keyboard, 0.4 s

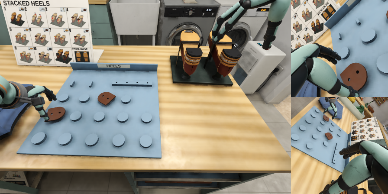R 204 122 273, 0 100 0, -95 0 31, 81, tips 13 -10 103, 18 89 104, 3 89 105. L -322 341 264, 0 100 0, 23 0 -97, 71, tips 13 3 105, 18 -81 105, 4 -81 105. Base. Head 0 29. Camera 399, 0 74 67, 100 0 0

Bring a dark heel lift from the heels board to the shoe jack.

L> a2 f29 q1 x1
